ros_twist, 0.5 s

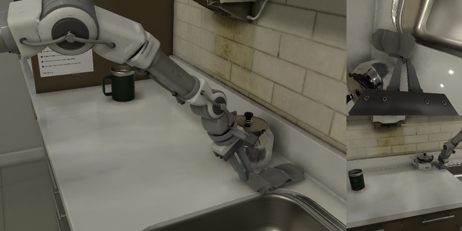R 766 -75 20, 50 -2 -86, -85 -18 -49, 13. Camera 261 -681 529, 40 82 -42, 90 -43 2

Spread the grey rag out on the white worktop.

twist: {linear: {x: 0.000, y: 0.000, z: 0.001}, angular: {x: 0.00, y: 0.01, z: -0.02}}
gripper: {position: 0.007}
